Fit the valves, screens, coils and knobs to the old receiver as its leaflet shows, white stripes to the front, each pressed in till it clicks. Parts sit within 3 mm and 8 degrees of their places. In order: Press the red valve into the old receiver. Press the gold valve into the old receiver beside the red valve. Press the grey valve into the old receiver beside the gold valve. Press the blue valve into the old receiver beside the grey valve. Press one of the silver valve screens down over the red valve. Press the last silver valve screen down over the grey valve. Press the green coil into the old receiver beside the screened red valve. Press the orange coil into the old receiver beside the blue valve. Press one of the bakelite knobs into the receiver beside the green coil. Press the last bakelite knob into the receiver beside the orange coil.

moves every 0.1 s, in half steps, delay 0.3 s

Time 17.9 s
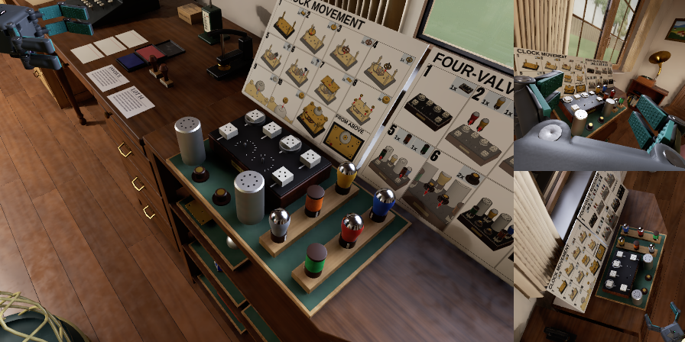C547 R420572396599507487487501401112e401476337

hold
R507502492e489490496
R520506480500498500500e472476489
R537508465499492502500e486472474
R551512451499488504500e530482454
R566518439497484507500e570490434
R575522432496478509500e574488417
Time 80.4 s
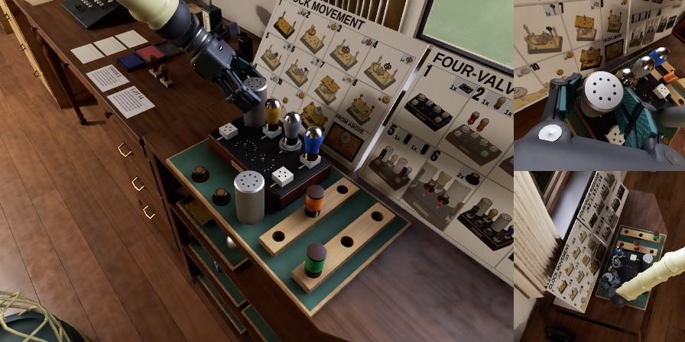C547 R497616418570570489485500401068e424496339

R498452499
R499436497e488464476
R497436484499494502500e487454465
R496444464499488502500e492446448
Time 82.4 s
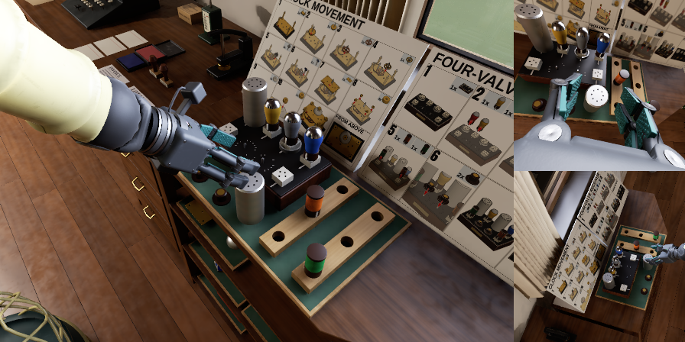C547 R490606351560571538554500416068e437473256

R500506500
hold
hold
R502514505500500500512e508508514
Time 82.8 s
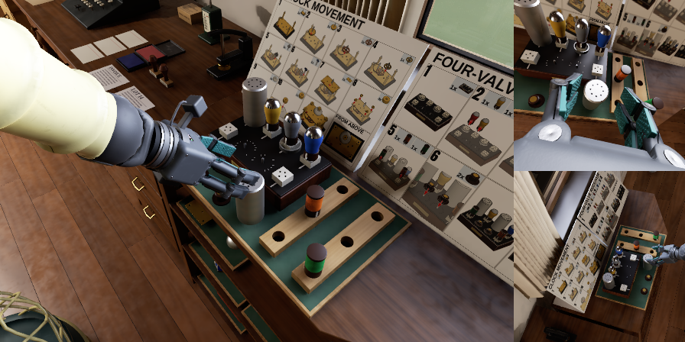C547 R490609351559571538554500416068e440475255

R507530511e523522519
R513548516
R518556513
R516556508
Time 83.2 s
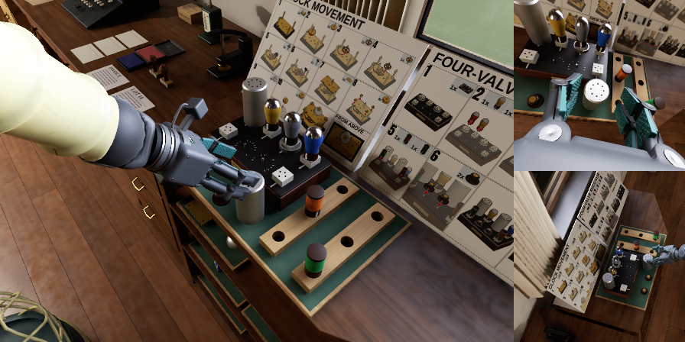C547 R490612352559571538554500416078e442477257

R511548506
R506534507
R505524504
R501516503
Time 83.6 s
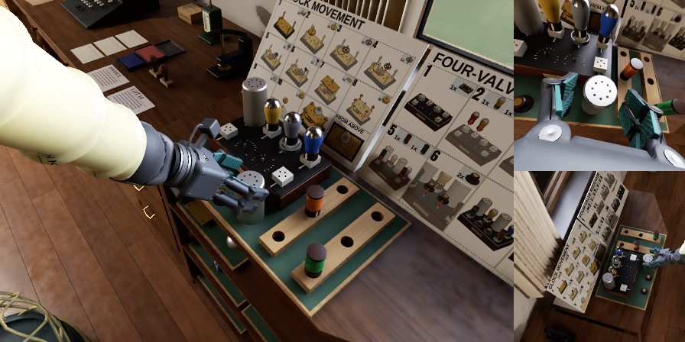C547 R494624354559571538554500416080e451488260

R501510503
hold
hold
R498500499
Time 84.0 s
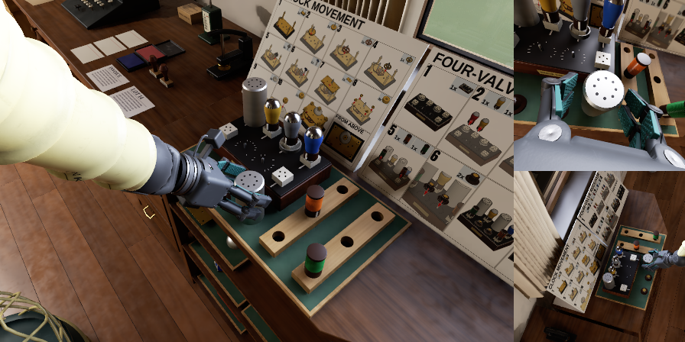C547 R495628355560571538554500416080e454492260

hold
R500500500500500500460
R499500502500500500460
R499500502500500500460e495494507
R500500500500500500460e495494507
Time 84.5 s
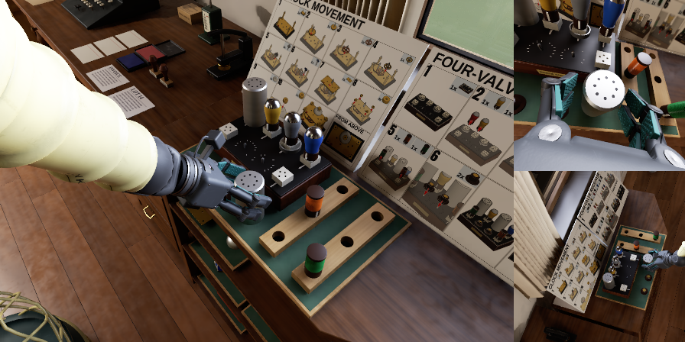C547 R495628355559571538554500416080e455492260

R500498500500500500490e499498502
R500498500500500500490e500498500
R500500500500500500490e499500502
Re499500502
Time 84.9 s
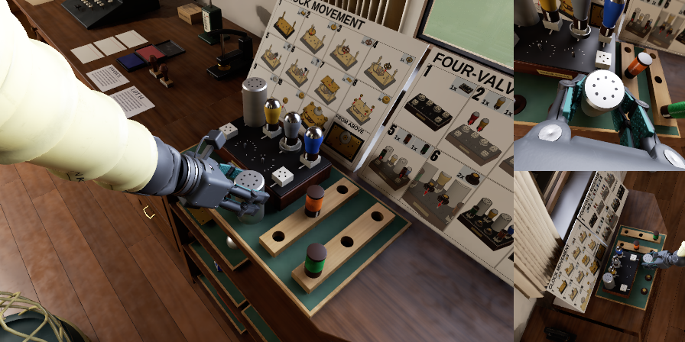C547 R495628355559571538554500416054e454491261

hold
hold
hold
hold
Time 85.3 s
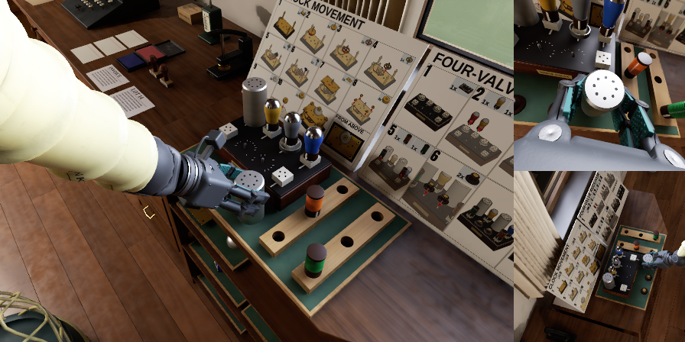C547 R495628355559571539554500416054e454491261

R498480499500496500500
R499458502500490500500
R502434507500468500500
R504422512500446500500
R512416519499432502500
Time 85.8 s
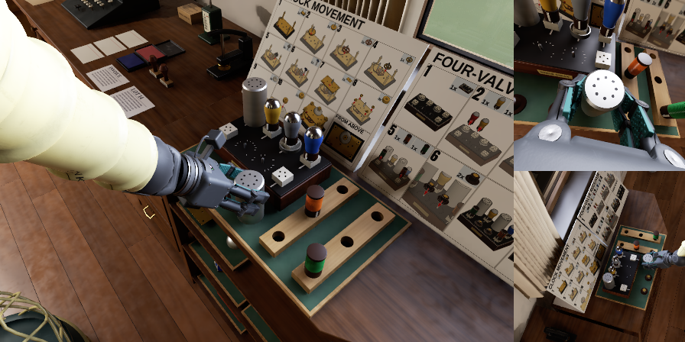C547 R495626355559571540556500417054e452488259

R518416526499424502500
R525420537500420500500
R530426545502422501500
R537436550502422501500e537544497
